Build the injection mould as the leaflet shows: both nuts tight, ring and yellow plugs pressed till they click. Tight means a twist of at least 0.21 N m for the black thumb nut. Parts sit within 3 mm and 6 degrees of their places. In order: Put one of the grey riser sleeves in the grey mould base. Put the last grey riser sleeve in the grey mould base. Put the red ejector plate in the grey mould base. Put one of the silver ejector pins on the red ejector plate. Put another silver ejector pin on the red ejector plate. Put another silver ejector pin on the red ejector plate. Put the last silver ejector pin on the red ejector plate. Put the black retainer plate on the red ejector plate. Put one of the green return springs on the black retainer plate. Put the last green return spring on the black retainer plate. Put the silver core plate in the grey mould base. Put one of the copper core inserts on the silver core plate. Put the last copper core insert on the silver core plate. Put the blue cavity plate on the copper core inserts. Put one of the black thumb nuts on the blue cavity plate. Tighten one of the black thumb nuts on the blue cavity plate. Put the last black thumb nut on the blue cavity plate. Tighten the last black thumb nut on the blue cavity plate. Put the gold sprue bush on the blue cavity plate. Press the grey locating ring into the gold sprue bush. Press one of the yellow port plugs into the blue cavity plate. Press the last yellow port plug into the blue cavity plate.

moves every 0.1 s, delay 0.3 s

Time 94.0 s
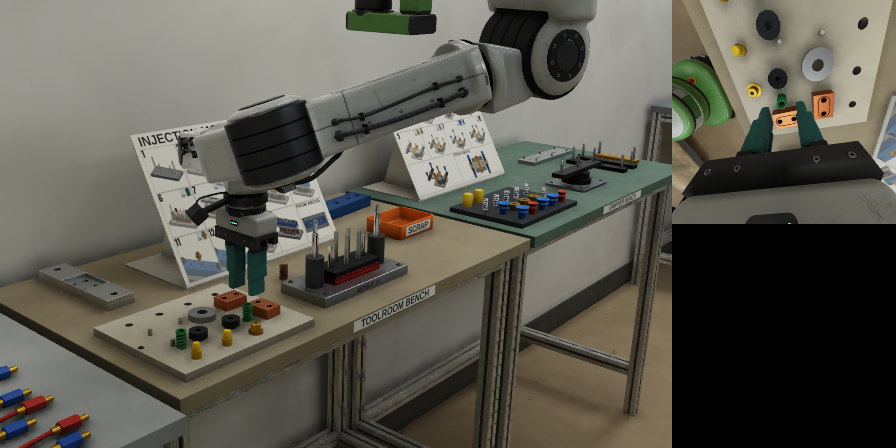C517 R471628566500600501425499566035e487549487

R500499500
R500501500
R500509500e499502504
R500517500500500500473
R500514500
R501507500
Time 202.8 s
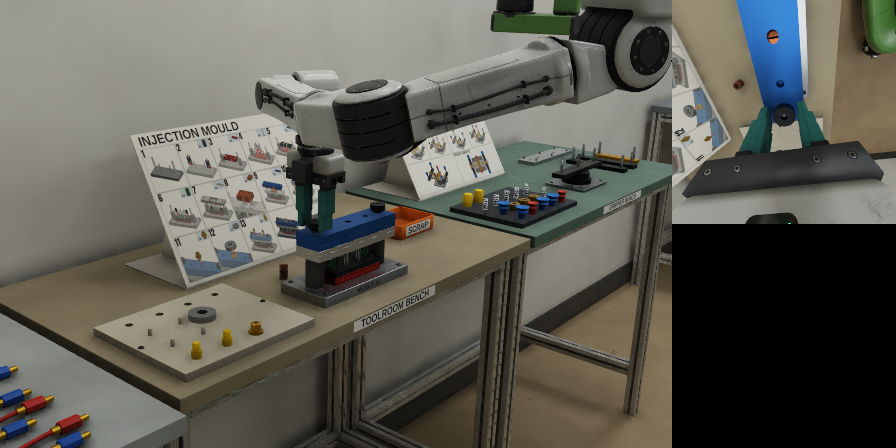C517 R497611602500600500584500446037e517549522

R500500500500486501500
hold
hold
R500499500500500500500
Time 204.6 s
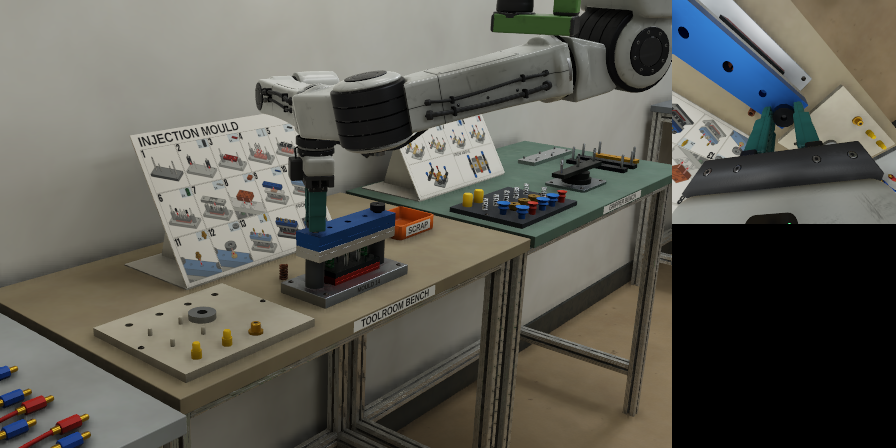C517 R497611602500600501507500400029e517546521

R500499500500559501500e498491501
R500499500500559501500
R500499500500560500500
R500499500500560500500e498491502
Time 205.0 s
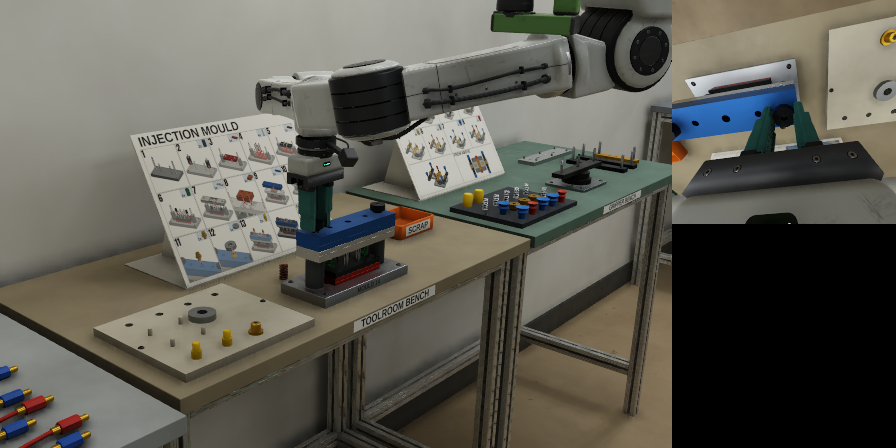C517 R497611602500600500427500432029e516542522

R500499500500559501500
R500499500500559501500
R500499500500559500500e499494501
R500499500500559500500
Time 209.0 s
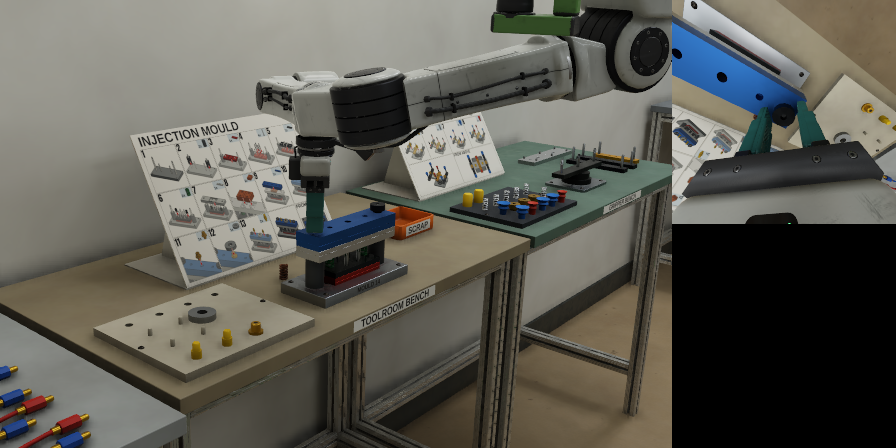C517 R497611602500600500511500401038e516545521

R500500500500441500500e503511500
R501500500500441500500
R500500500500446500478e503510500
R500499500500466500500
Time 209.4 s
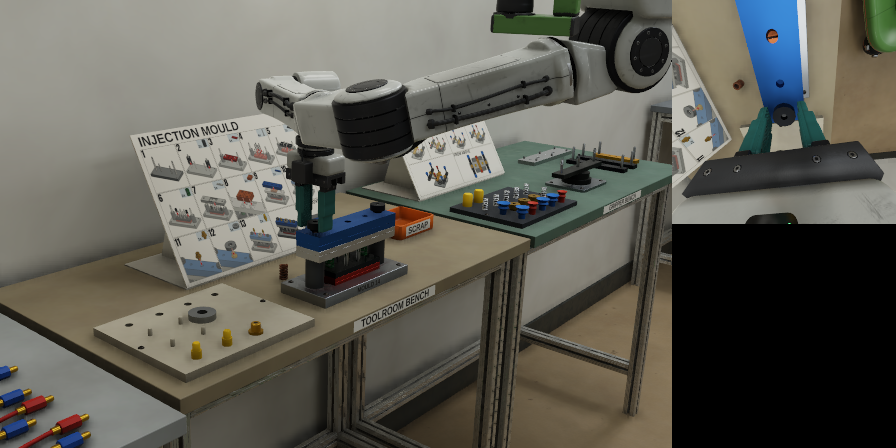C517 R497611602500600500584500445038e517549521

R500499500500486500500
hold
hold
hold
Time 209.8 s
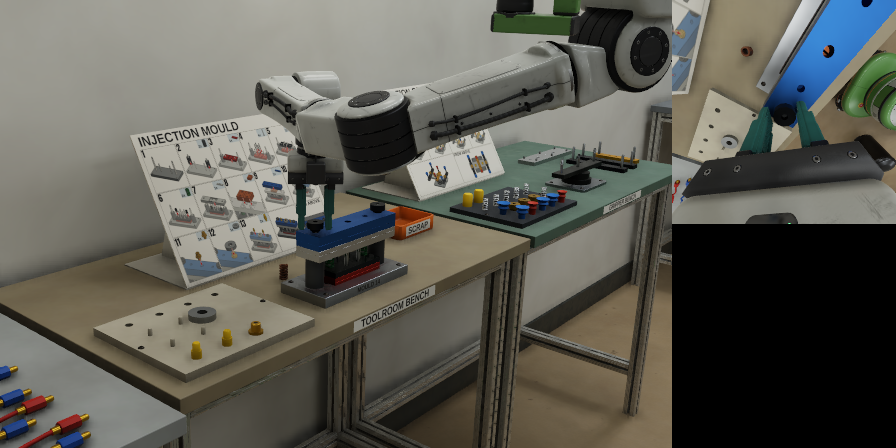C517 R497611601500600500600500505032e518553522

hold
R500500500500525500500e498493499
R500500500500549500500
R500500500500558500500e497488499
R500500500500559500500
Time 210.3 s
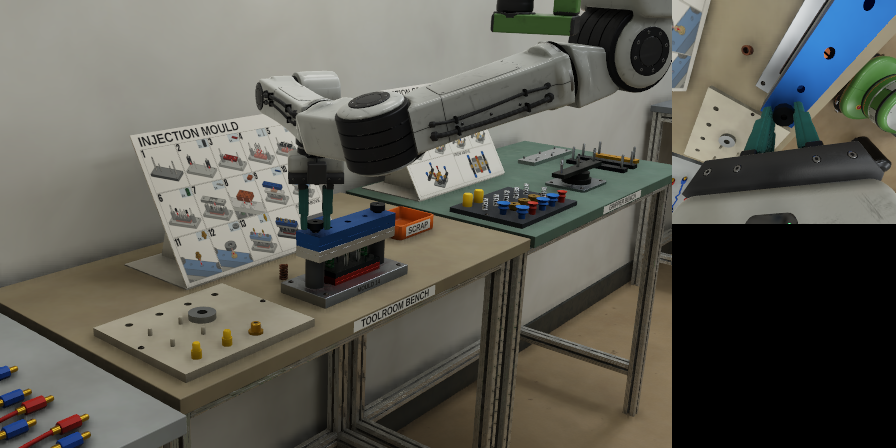C517 R497611601500600500600500502029e519553522

R500500500500560500500e497488500
R500500500500560500500
R500500500500559500500
R500500500500559500500e498491500
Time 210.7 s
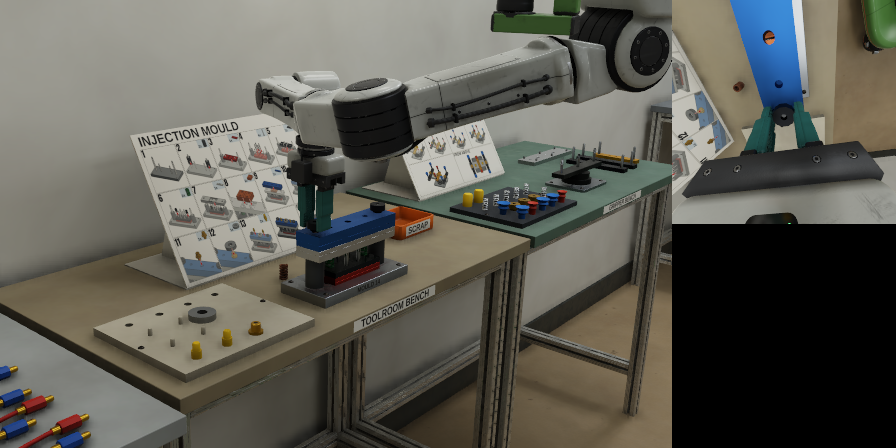C517 R497611602500600500567500426029e517548522

R500500500500559500500
R500500500500560500500e498490500
R500500500500560500500
R500500500500559500500e499493499
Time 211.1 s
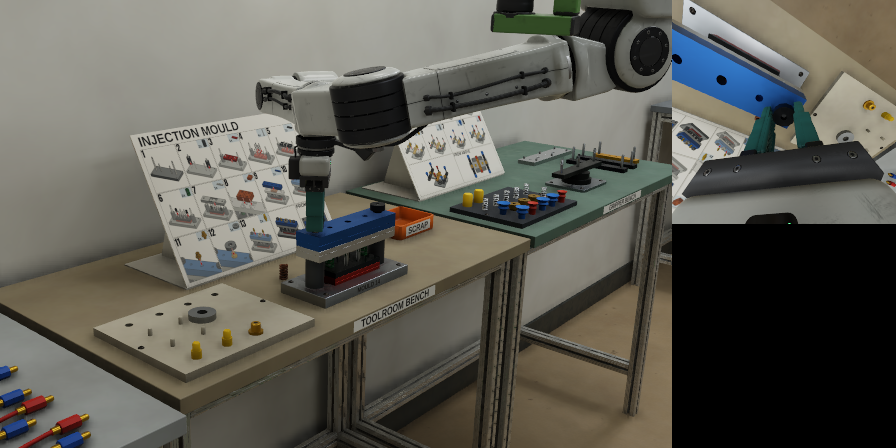C517 R497611602500600500485500401029e516544522

R500500500500559500500
R500500500500559500500e499493500
R500500500500559500500
R500500499500560500500e499493500
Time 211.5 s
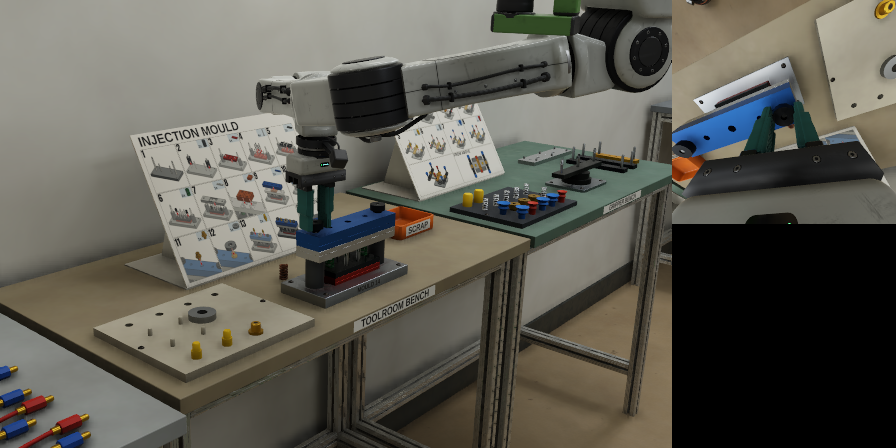C517 R497611602500600500414500449029e516541522

R500500499500560500500
R500500499500559500500e499494501
R500500500500559500500
R500500500500559500500
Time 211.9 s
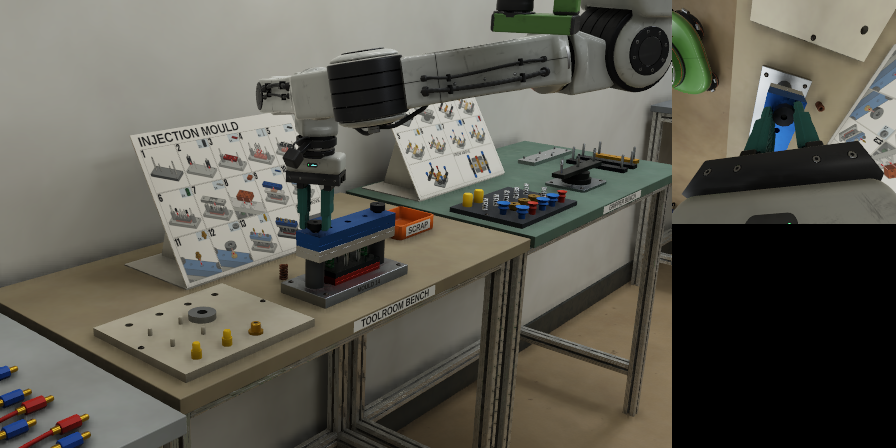C517 R497611602500600500406500535029e515538522

R500500500500559500500e499495501
R500500500500560500500
R500500500500560500500e499494501
R499500499500559500500
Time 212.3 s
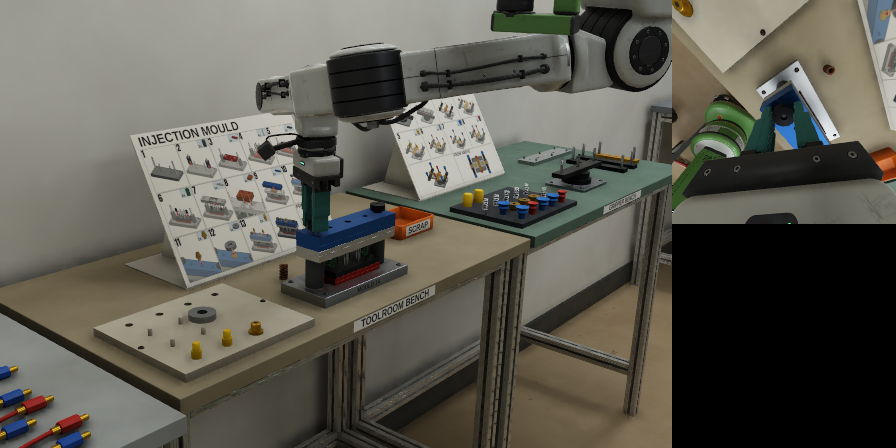C517 R497611602500600500468500595029e515537522

R500500500500559500500e499496502
R500500500500555500510
R500500500500535500508
R500500500500513500500
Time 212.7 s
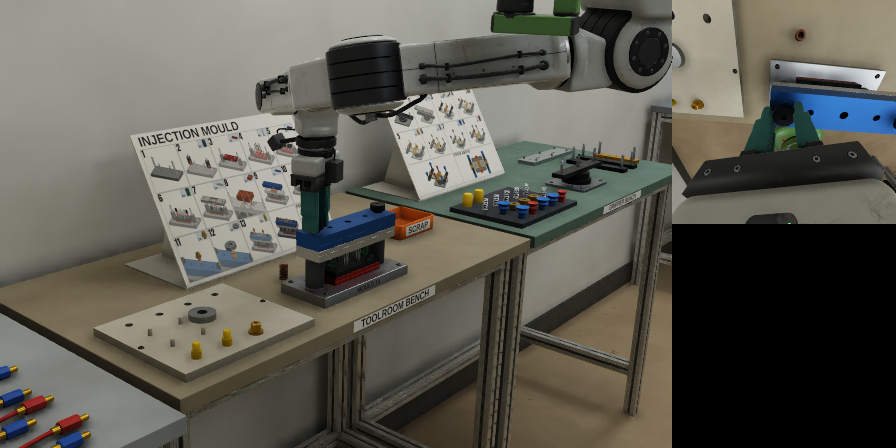C517 R497611602500600500553500585029e514534523

hold
hold
hold
R500500500500496500500
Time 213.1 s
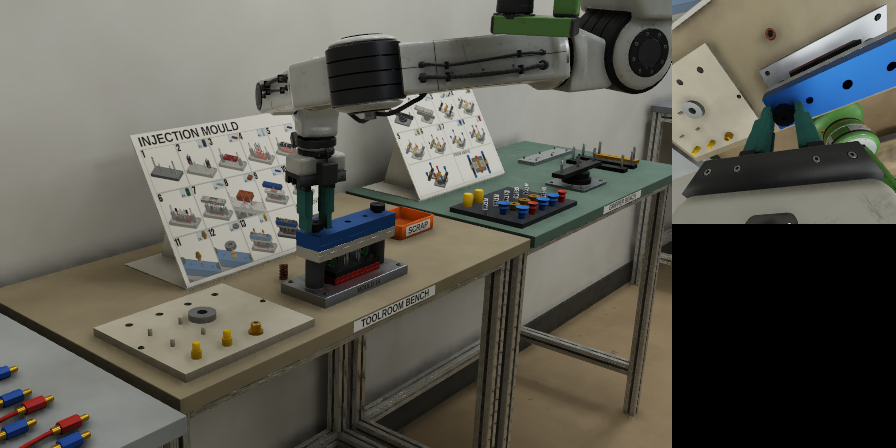C517 R497611602500600500583500555035e514534523

R500500500500475500500e500499500
R500499500500453500500
R500499500500443500500e501503498
R500500500500441500500
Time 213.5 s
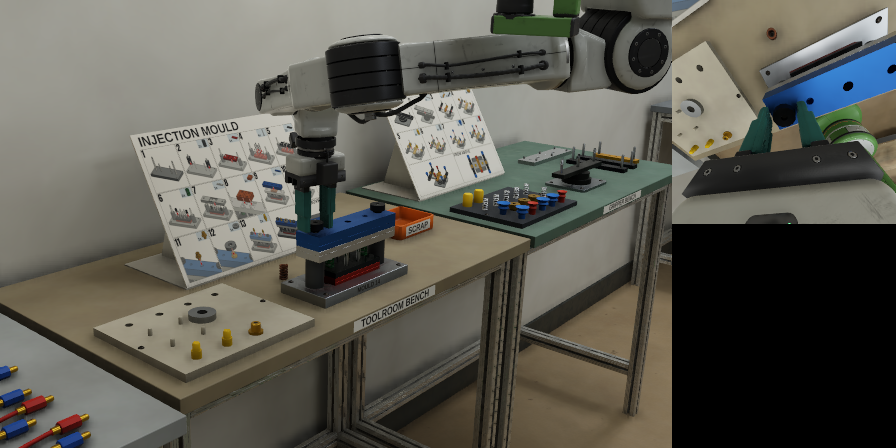C517 R497611602500600500579500561037e514534523

R500500500500441500500e500501500
R500500499500441500500
R501499500500441500500
R501499500499440500500e501505499
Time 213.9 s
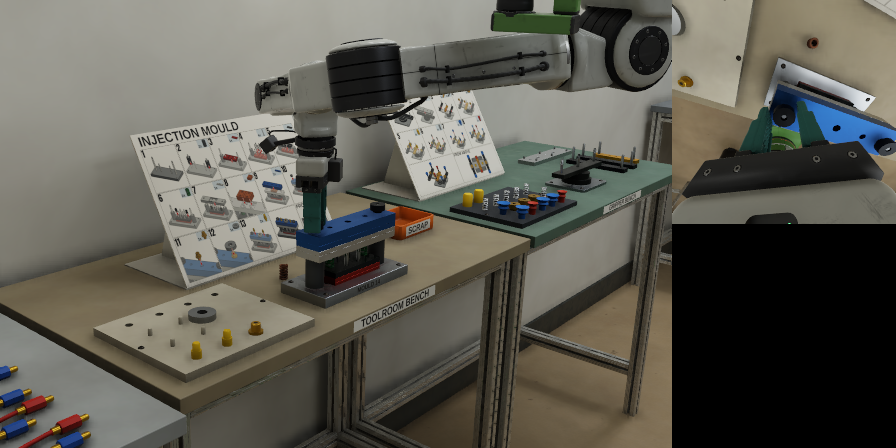C517 R497611602500600500507500600037e515535523

R500500500499440500500
R500500500500441500500e500502501
R500500500500441500500
R500499500500441500500
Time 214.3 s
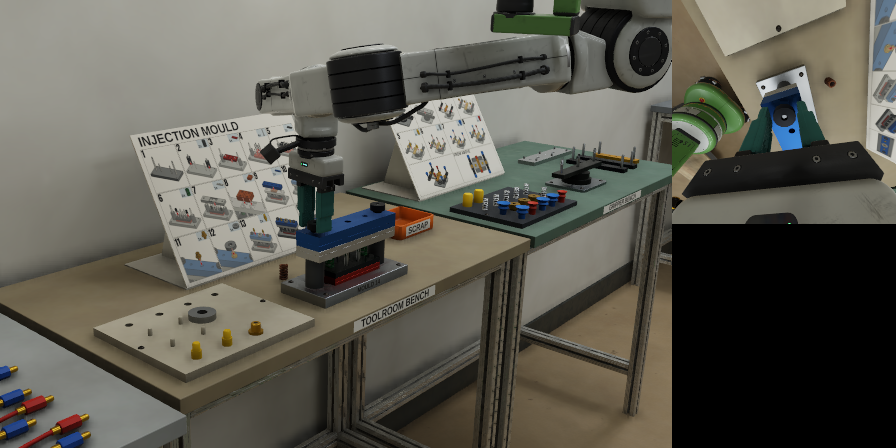C517 R497611601500600500427500569037e515537522

R500500500500441500500e501506500
R501500500500441500500
R501499500500441500500e501506500
R500500500500440500500
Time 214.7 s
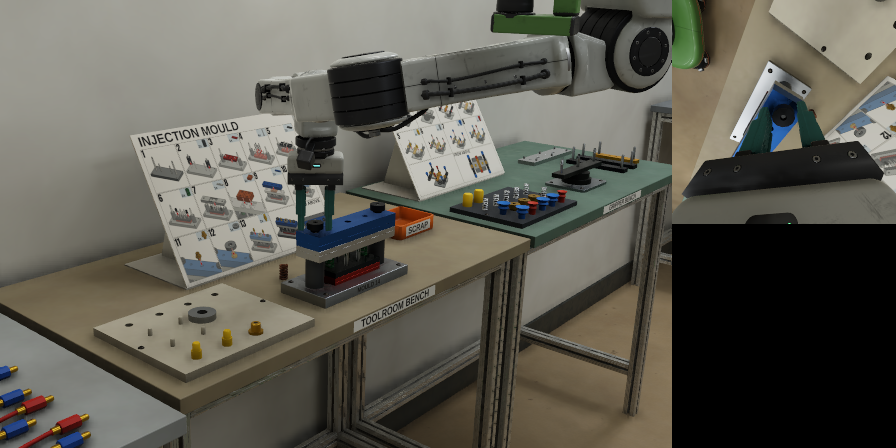C517 R497611601500600500401500487037e515539522

R500500500500440500500e501506500
R500500500500441500500
R500499500500441500500e501506501
R500500500500441500500
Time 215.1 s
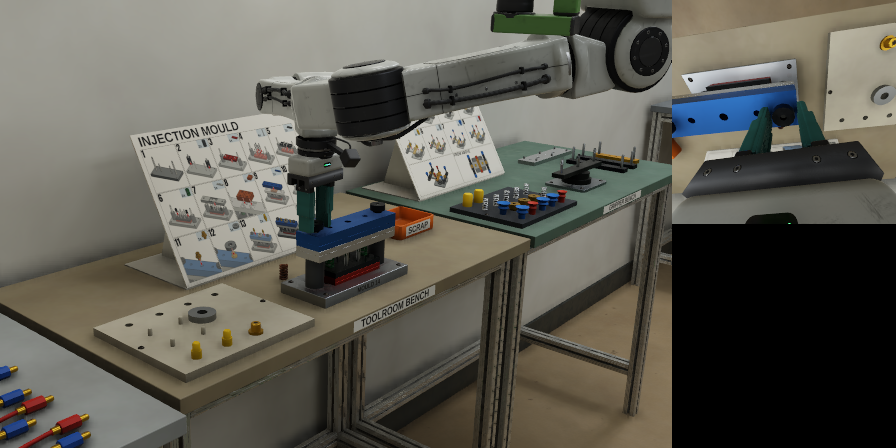C517 R497611601500600500448500415037e516542522

R500499500500441500500
R501500500500441500500e502509500
R501500500500441500500
R500500500500441500500e503510499
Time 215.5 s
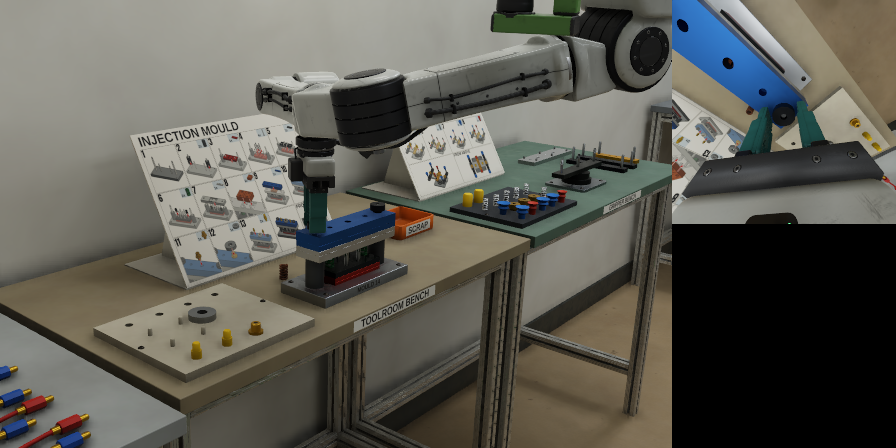C517 R497611601500600500532500405037e517545522

R500499500500442500500
R500499500500446500478e503510500
R501500500500465500500
R500500500500486501500
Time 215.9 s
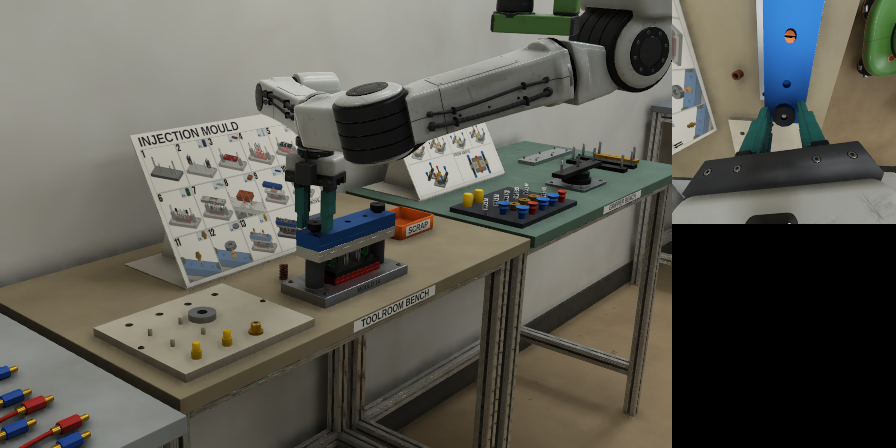C517 R497611601500600500594500465037e518550522

hold
hold
hold
hold
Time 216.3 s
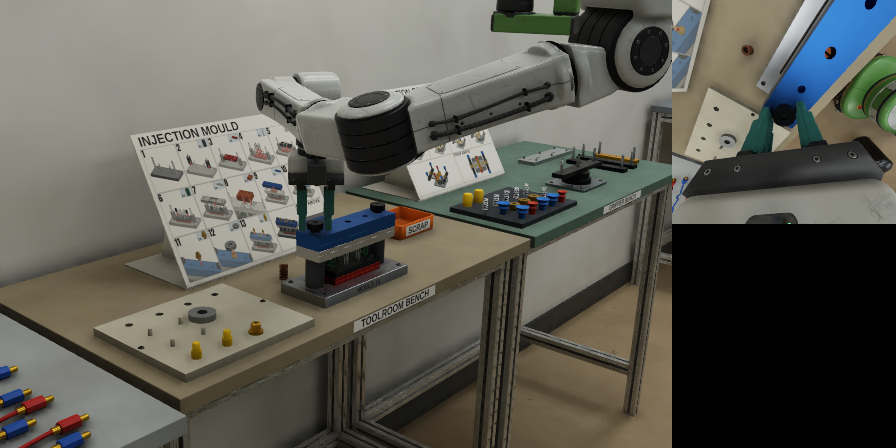C517 R497611601500600500600500507030e519553522

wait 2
R500500500500524500500e498493499
R500500500500549500500
R500500500500559500500e497488499
R500500500500559500500
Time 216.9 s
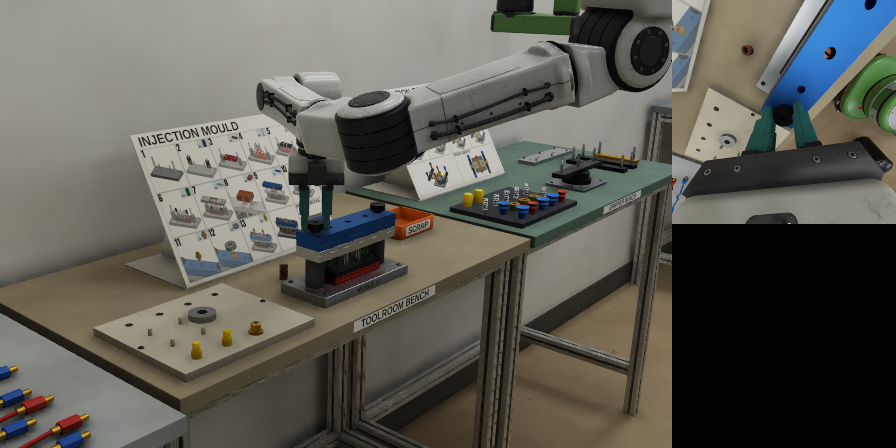C517 R497611601500600500600500502027e519553522

R500500500500559500500e497488500
R500500500500560500500
R500500500500560500500
R500500500500559500500e498491501
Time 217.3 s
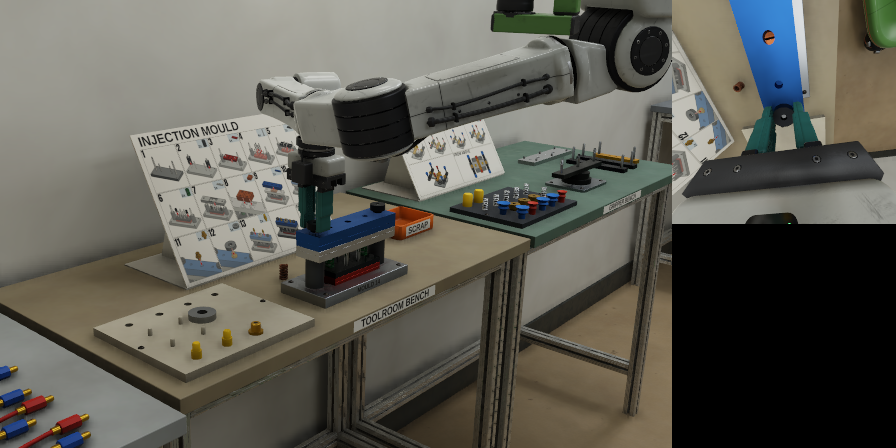C517 R497611602500600500567500426027e517548521

R500500500500559500500
R500500500500559500500
R500500500500559500500e498492501
R500500500500559500500
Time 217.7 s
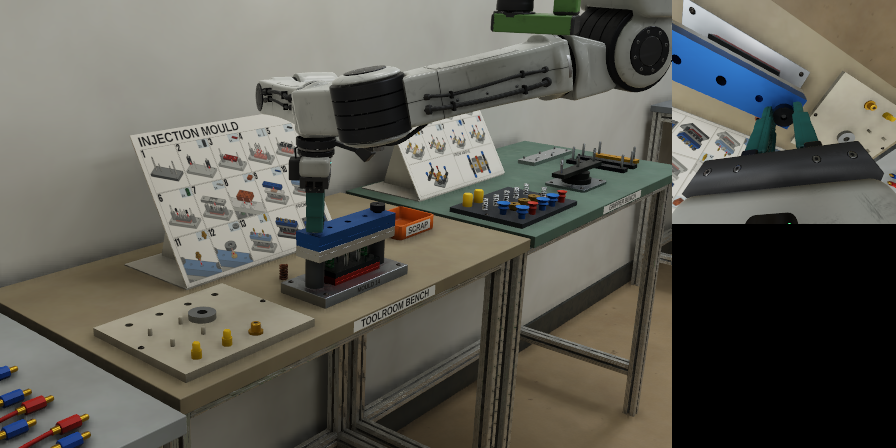C517 R497611602500600500484500401027e516544521

R500500500500560500500e498492502
R500500500500560501500
R500500500500559501500
R500500500500559501500e499493500
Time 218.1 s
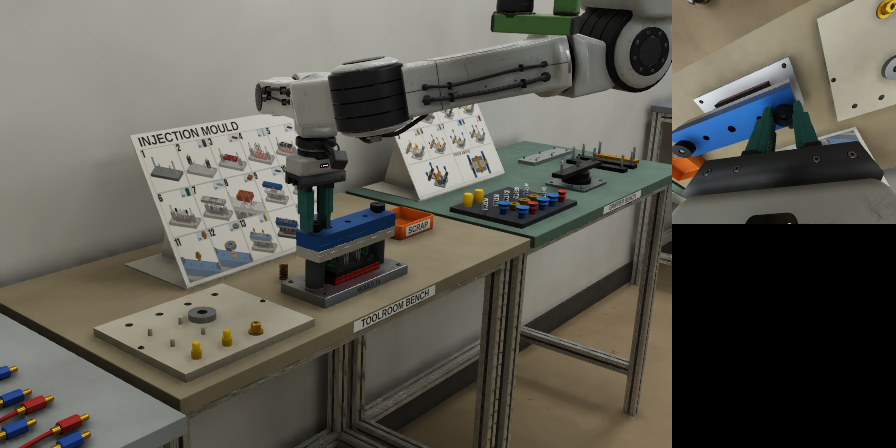C517 R497611602500600500414500449027e516541522

R500500500500560501500
R500500500500560501500e499493500
R500500499500559501500
R500500499500559500500e499494501
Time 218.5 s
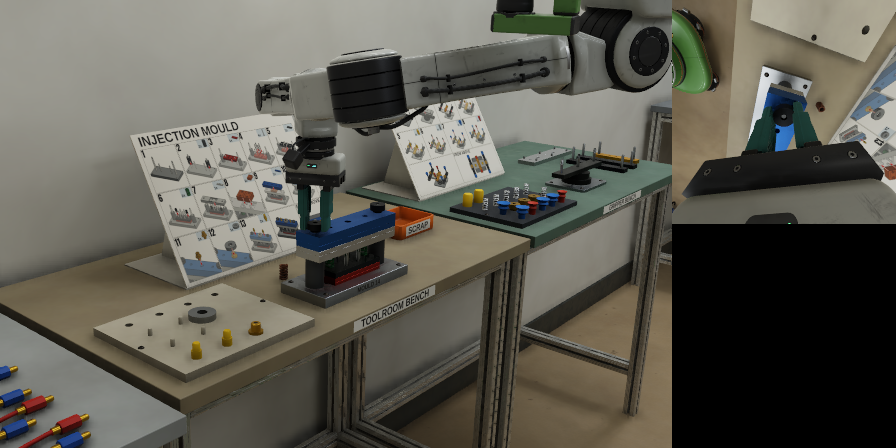C517 R497611602500600500406500535027e515538522

R500500500500559500500
R500500500500559500500
R500500500500559500500e500497499
R500500500500560500500
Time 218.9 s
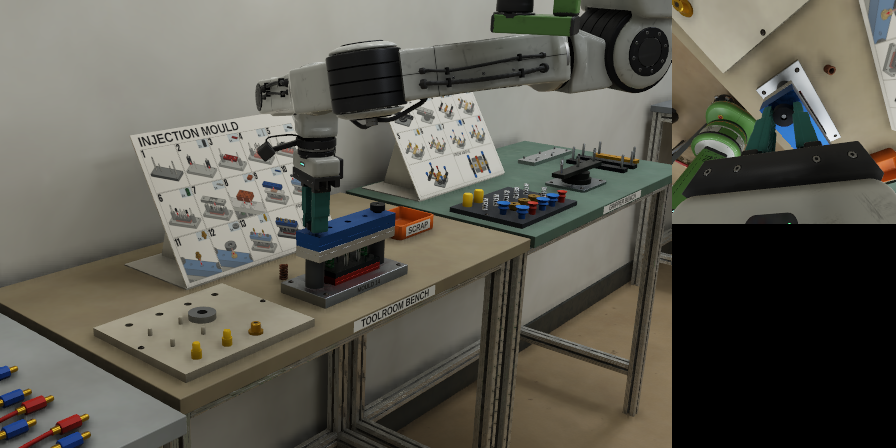C517 R497612602500600500468500595027e515536523

R500500500500560500500e499493501
R500500500500555500510
R500500500500534500500
R500500500500513500500
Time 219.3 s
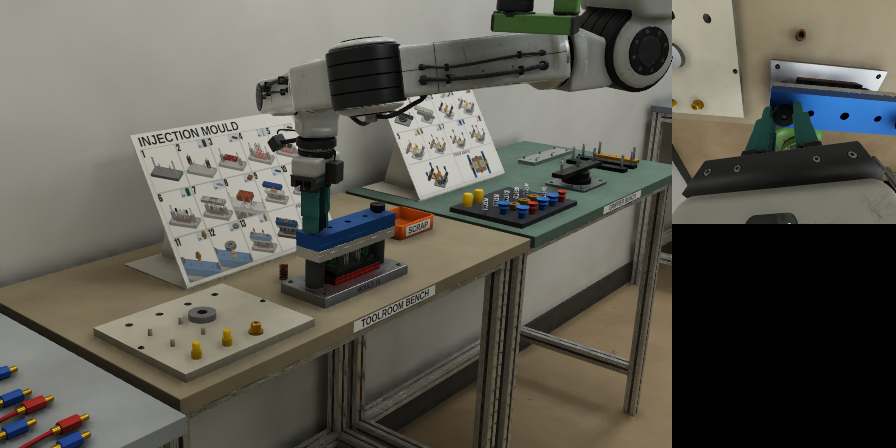C517 R497612602500600500553500585027e515535523

hold
hold
R500499500
R500499500500496500500
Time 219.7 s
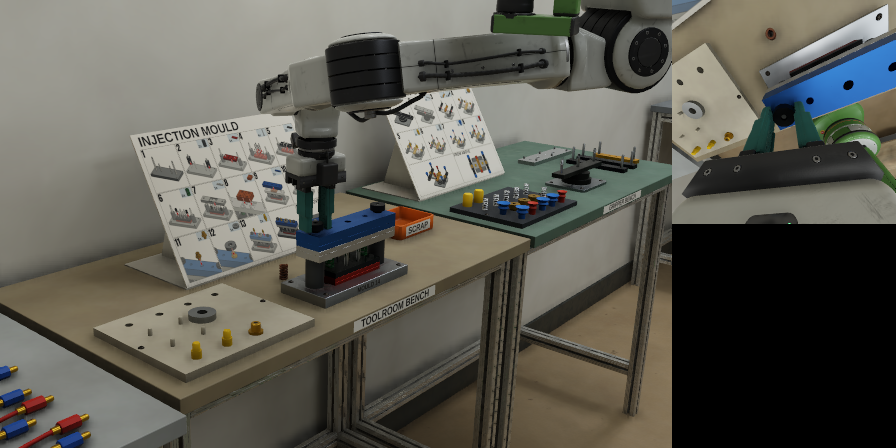C517 R497612602500600500583500555035e514534523

R500499500500475500500
R500500500500453500500e500501500
R500500500501443500500
R500500500500441500500e501502497
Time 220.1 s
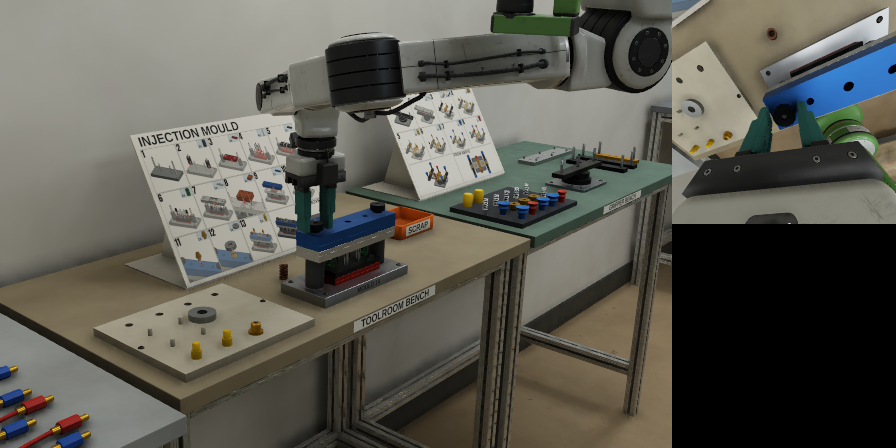C517 R497611602500600500579500561037e514534523

R501500500500440500500
R500499500500441500500e500502501
R500499500500441500500
R500499499500441500500
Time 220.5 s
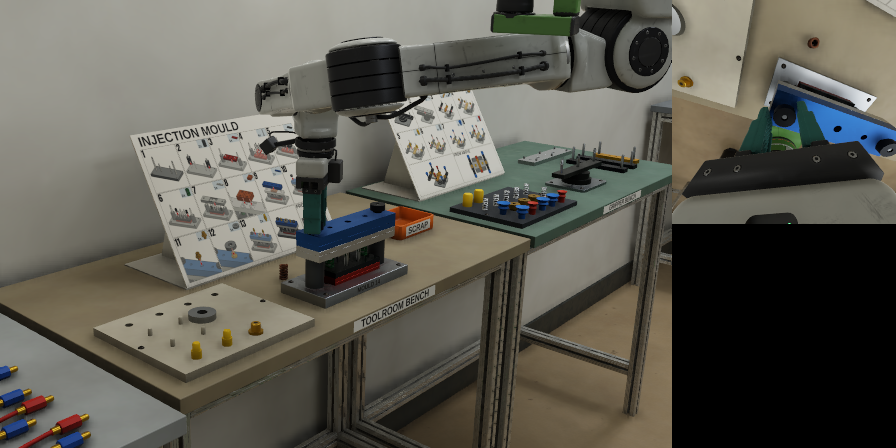C517 R497612601500600500507500600037e515535523

R501500500500441500500e501505499
R500500500500440500500
R500500501500440500500e500504502
R500500500500441500500
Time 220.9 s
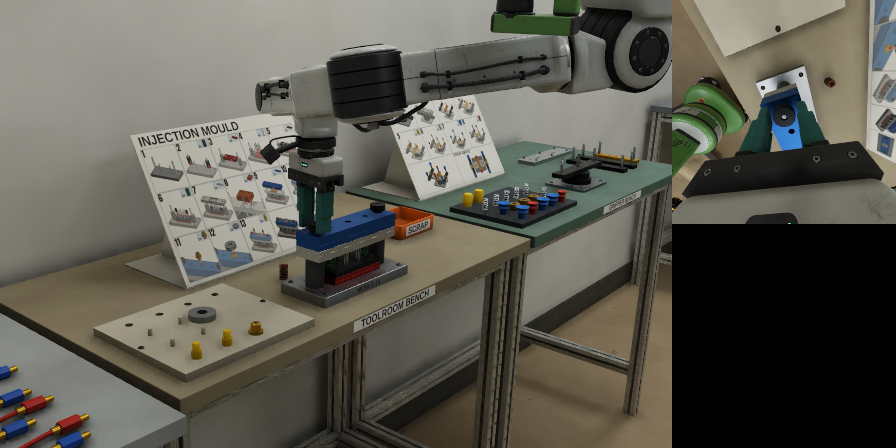C517 R497612601500600500428500569037e515537522

R501499500500441500500e501505499
R501500500500441500500
R500500500500441500500e501505499
R500500500500441499500
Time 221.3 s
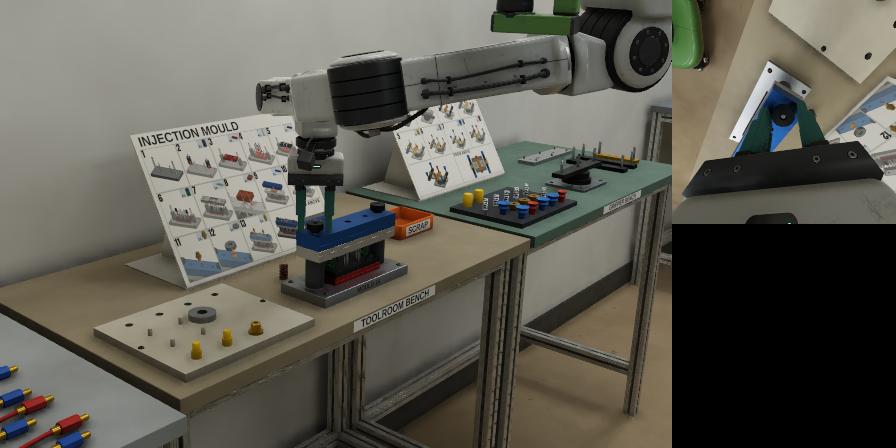C517 R497612601500600500401500487037e515539522

R500499500500441499500e501506500
R500500500500441500500
R500499500500440500500e502508499
R501500500500440500500
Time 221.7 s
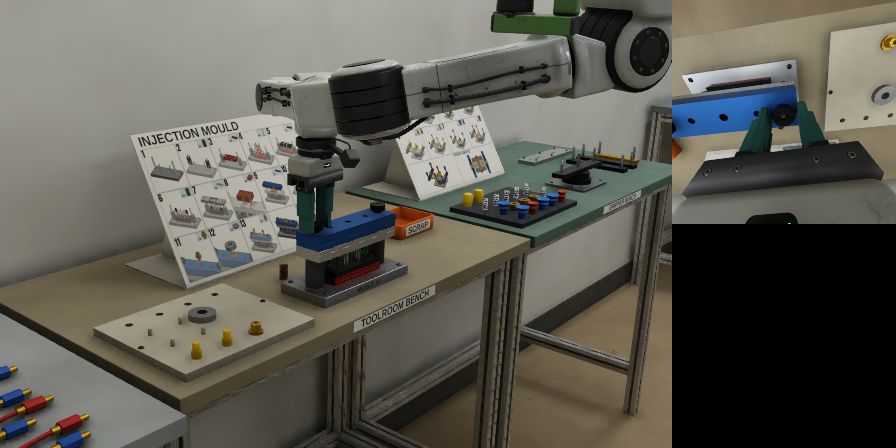C517 R497612602500600500447500415037e516542522

R500500500500441500500e502508499
R500500500500441500500
R500499500500441500500e502508500
R501500500500441500500
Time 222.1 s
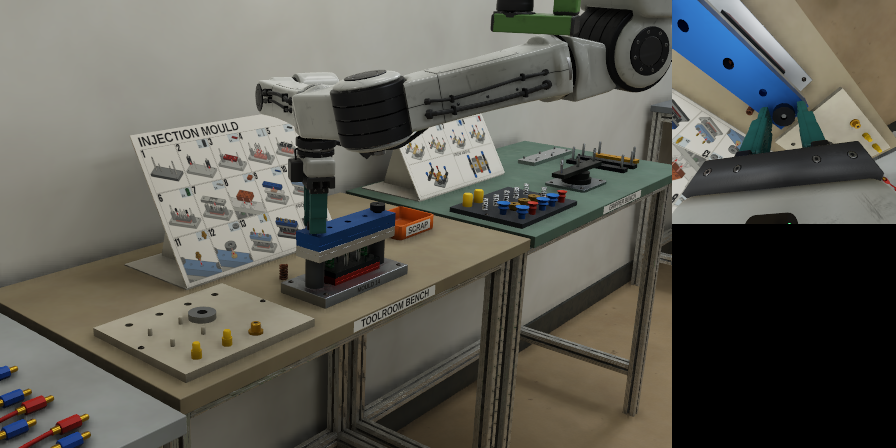C517 R497612602500600500533500405037e517546521

R500500500500442500500e502508500
R500500500500446500478
R500499500500466500500
R501500500500486500500
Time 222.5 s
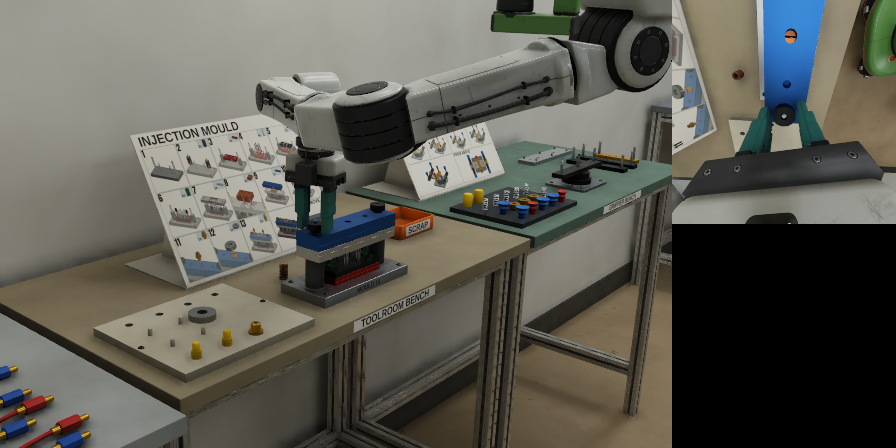C517 R497612602500600500594500465037e518549521

hold
hold
hold
hold
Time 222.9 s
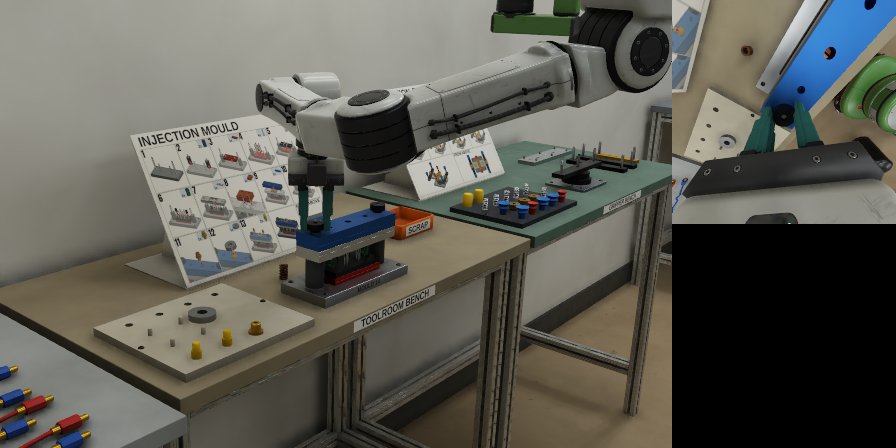C517 R497612602500600500600500507029e518552522

hold
R500500500500524500500
R500500500500547500500e497489499
R500500500500556500500
R500500500500557500500e497488500
R500500500500557500500
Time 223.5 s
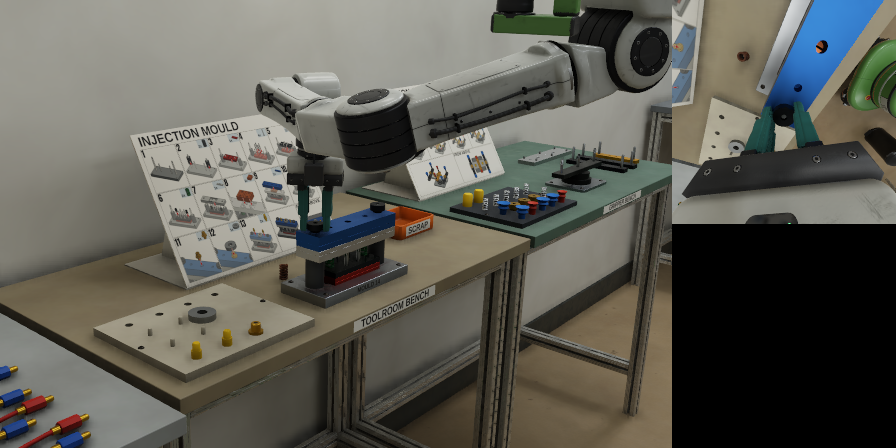C517 R497612602500600500599500483029e518552522

R500500500500556500500
R500500500500557501500e498490499
R500500500500557501500
R500500500500557500500
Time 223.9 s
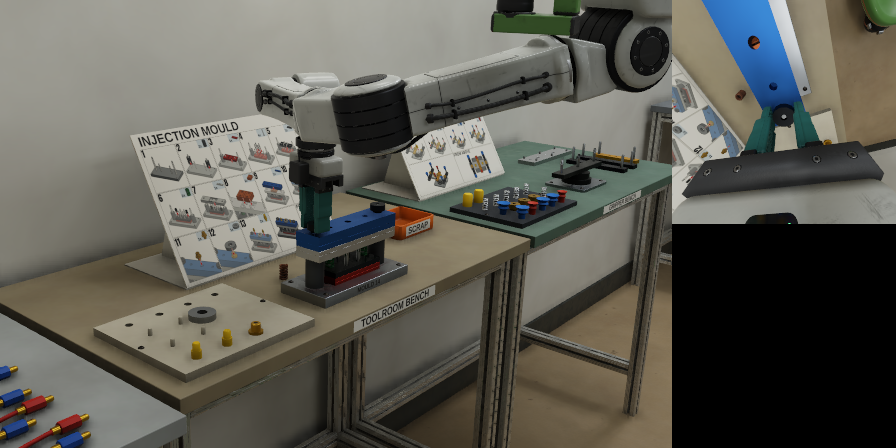C517 R497612602500600500553500415029e517547522

R500500500500557500500e498490500
R500500500500557500500
R500500500500557500500
R500500500500557500500e499494500
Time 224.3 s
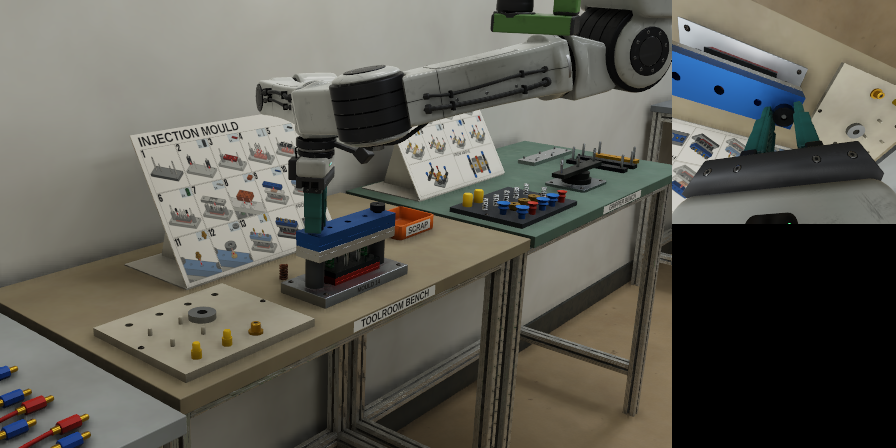C517 R497612602500600500471500404029e516544522

R500500500500557500500
R500500500500556500500e499494500
R500500500500556500500
R500500500500557500500e499493500
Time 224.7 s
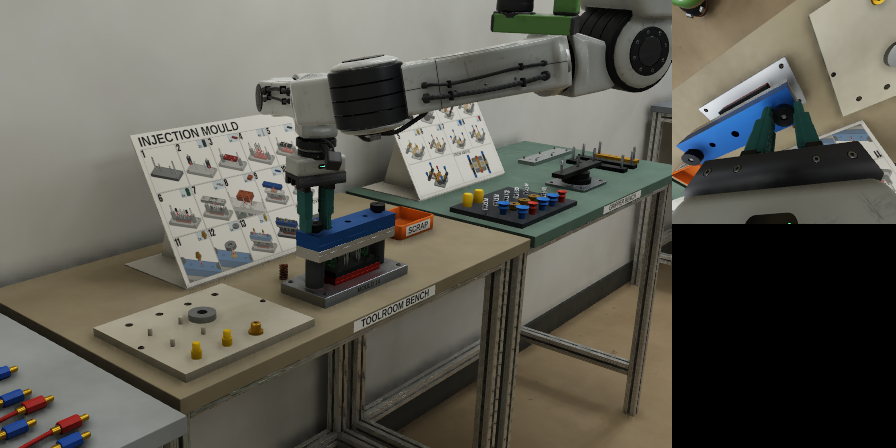C517 R497612602500600500409500459029e516540522

R500500500500557500500
R500500500500557500500e499493500
R500500500500557500500
R500500500500557500500
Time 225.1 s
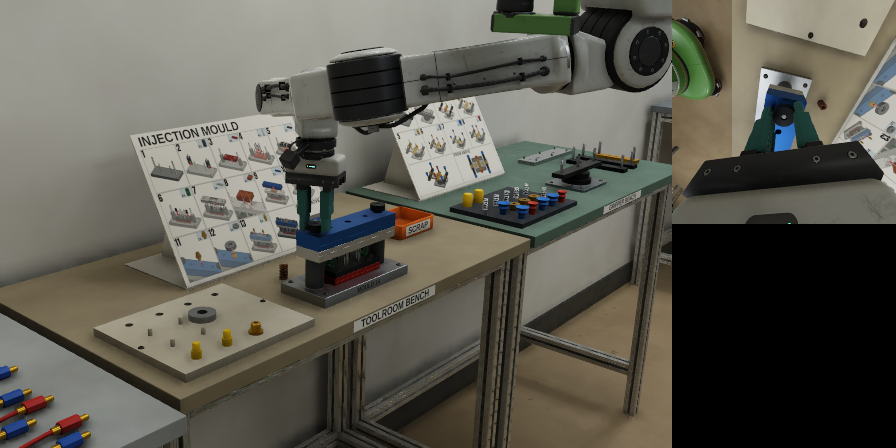C517 R497612602500600500409500541029e515538522

R500500500500557500500e500497499
R500500500500557500500
R500500500500554500500e499493501
R500500500500535500500
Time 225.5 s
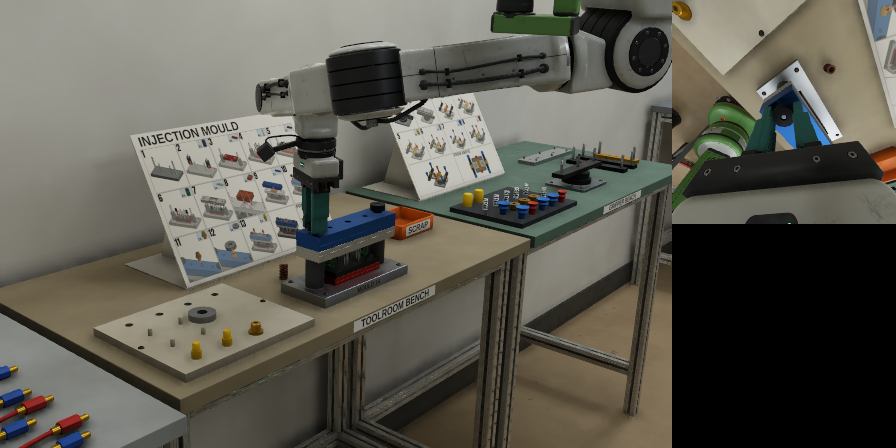C517 R497612602500600500470500595027e515536523

hold
R501500500500504500500
hold
R501500499500502500510
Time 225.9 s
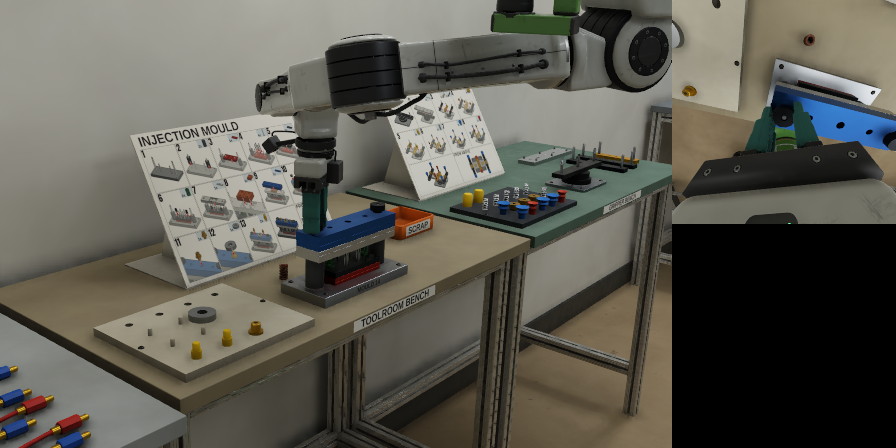C517 R497612602500600500529500596028e514534523

hold
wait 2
R500499500
hold
hold
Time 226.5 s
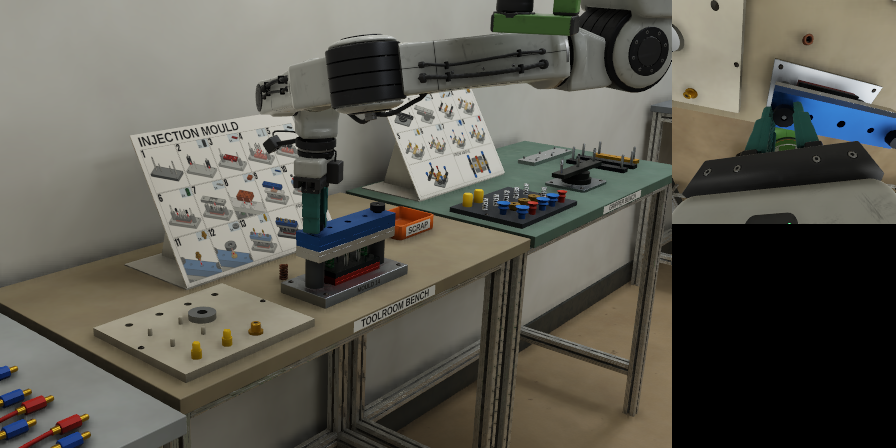C517 R497612602500600500530500595031e514534523

hold
Re501507499
Re503517496
Re504523497
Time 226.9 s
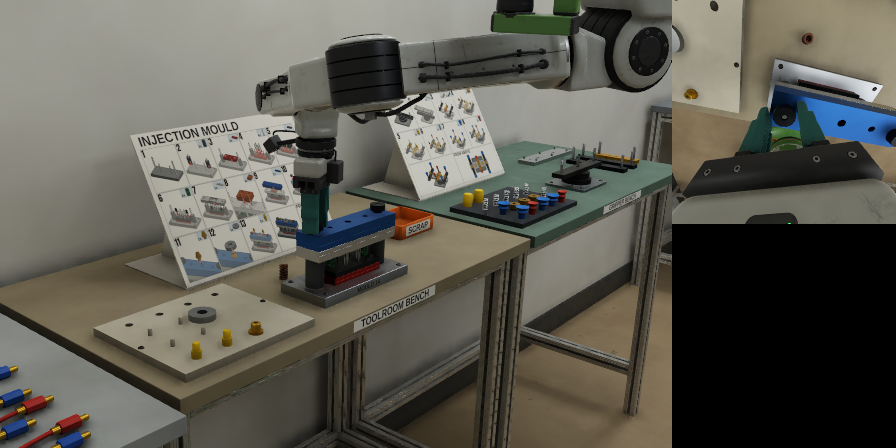C517 R497612601500600500531500595038e514534523

Re505525497
Re504519498
hold
hold
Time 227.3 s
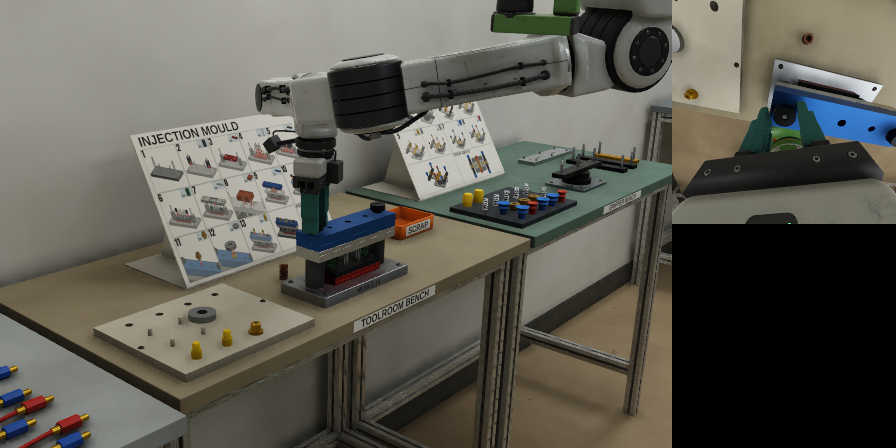C517 R497612601500600500531500595038e515540522

hold
R501490500
R500479500
R499474497500498500500
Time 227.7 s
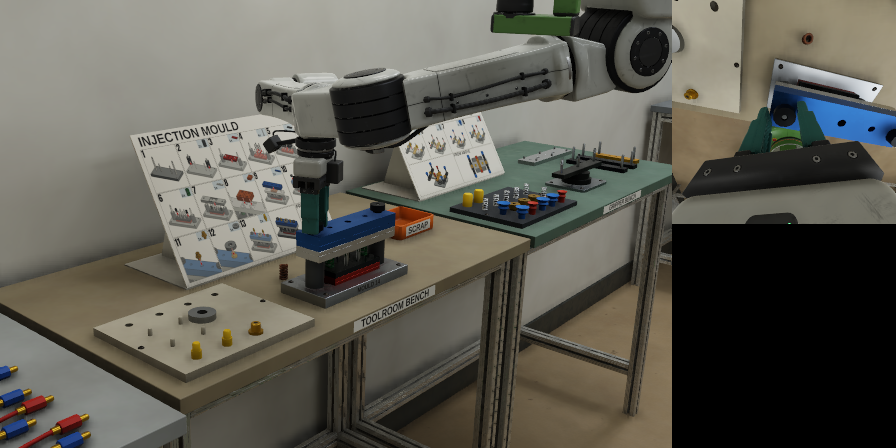C517 R497612601500600500531500595038e516545522

R497478491500494500494
R491492479500486500500
R484508468500477500500
R480519458500470500500e514510470
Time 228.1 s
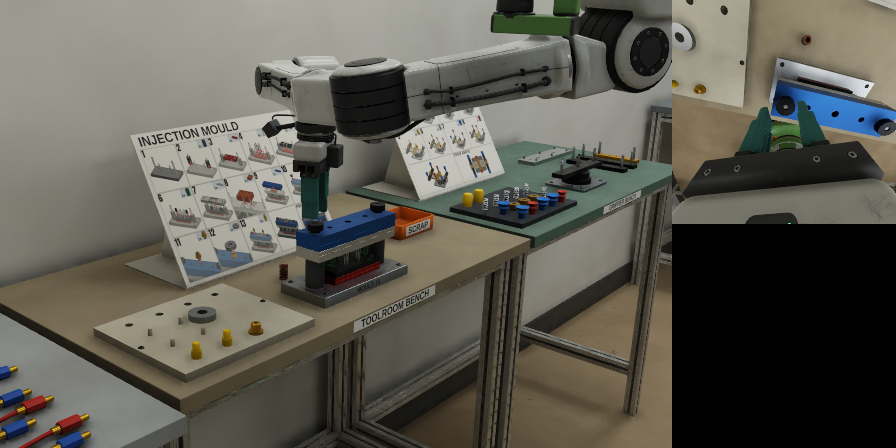C517 R497603601500600500529500596038e516541521

R479523452500467500500e517512468
R478525450500466500500e518514470
R477525450500465500500e518515474
R477525450500465500500e518514477
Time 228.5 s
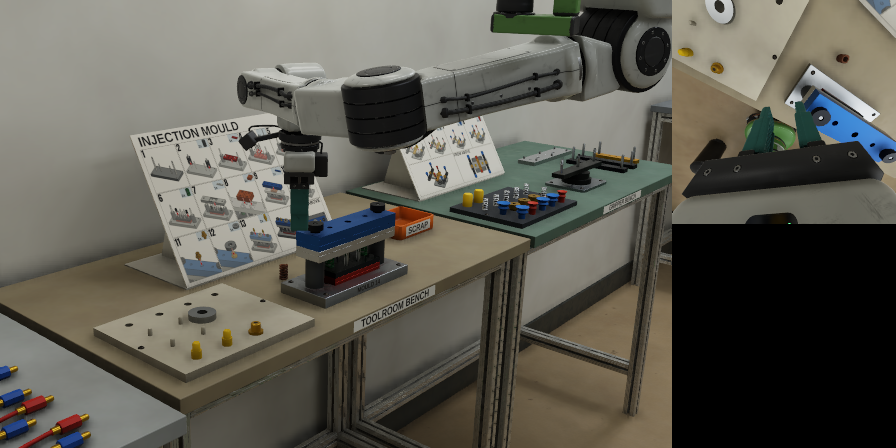C517 R490608586500600500493500600032e520543511

R478525452500467500500e517515481
R482527461500473501500e513515488
R487529472499480501500
R494528485499489500500
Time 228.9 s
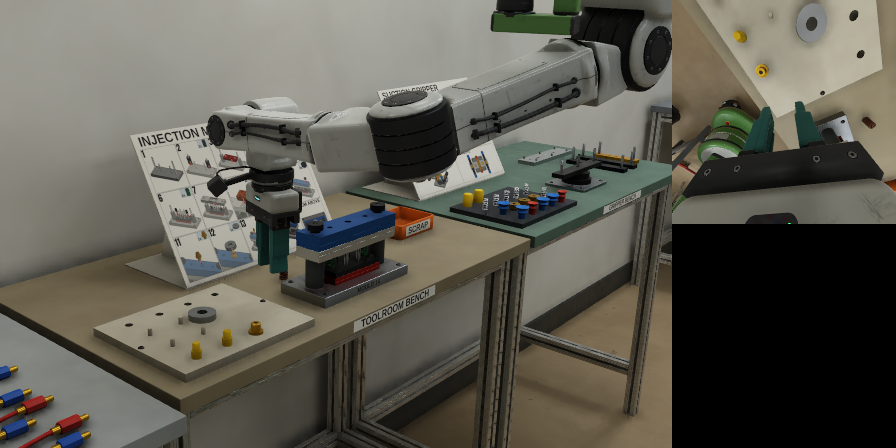C517 R480619564501600500444500583032e528549499

R498524495
R500514500
hold
R500500500
